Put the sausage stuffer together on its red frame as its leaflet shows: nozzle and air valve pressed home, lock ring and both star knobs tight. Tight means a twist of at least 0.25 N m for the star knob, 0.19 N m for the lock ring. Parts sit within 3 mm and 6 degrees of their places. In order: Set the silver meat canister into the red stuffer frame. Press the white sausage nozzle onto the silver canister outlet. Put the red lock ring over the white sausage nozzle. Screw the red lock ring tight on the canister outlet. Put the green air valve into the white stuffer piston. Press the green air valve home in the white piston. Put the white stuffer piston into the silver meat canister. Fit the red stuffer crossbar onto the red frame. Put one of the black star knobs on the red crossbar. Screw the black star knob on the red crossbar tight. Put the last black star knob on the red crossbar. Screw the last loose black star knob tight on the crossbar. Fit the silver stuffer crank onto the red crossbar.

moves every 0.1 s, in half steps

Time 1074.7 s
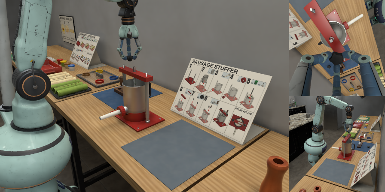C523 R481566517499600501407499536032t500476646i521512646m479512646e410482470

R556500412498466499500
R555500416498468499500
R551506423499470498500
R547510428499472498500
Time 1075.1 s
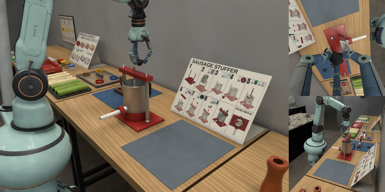C523 R491566501499600501401499516032t500476646i521512646m479512646e414483468

R539512444498478499500
R530512461498484499500i481491491m518492491
R519512476499490498500
R510510488499494498500
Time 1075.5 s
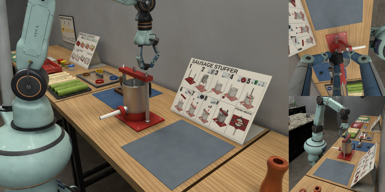C523 R498569491500600500400500502032t500476646i521512646m479512646e417484467

R504506495
hold
hold
hold
R499502502
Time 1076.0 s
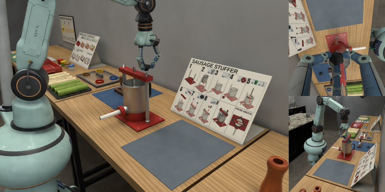C523 R498570491500600500400500502032t500476646i521512646m479512646e418484467

R501504504
R501506504
R501506502
R502504501
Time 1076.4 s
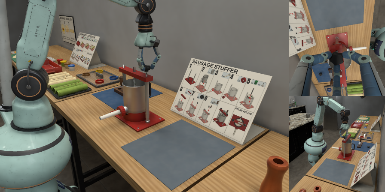C523 R499571492500600500400500502032t500476646i521512646m479512646e418484468

hold
R500502500
R500504500
R499504502
